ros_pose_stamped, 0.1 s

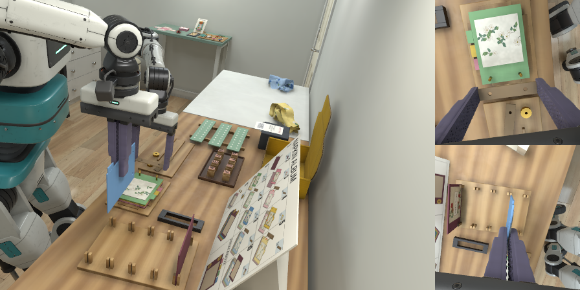R 353 -384 238, 0 0 -100, -96 29 0, 4. L 406 -89 74, -2 -5 -100, -93 36 1, 92. Base. Camera 426 -960 620, 18 86 -47, 98 -12 14
right_pose: {position: {x: 0.3533, y: -0.3839, z: 0.2377}, orientation: {x: -0.597, y: 0.802, z: 0.000, w: 0.002}}
right_gripper: {position: 0.0038}
left_pose: {position: {x: 0.4059, y: -0.0893, z: 0.0737}, orientation: {x: 0.564, y: -0.825, z: 0.013, w: 0.024}}
left_gripper: {position: 0.0916}
base: {forward: 0.0000, left: 0.0000, turn_left: 0.000}

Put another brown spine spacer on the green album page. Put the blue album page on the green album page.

right_pose: {position: {x: 0.3537, y: -0.3836, z: 0.2382}, orientation: {x: -0.597, y: 0.802, z: 0.000, w: 0.002}}
right_gripper: {position: 0.0000}
left_pose: {position: {x: 0.4030, y: -0.1020, z: 0.0617}, orientation: {x: 0.564, y: -0.825, z: 0.017, w: 0.026}}
left_gripper: {position: 0.0856}
base: {forward: -0.0002, left: 0.0000, turn_left: 0.000}
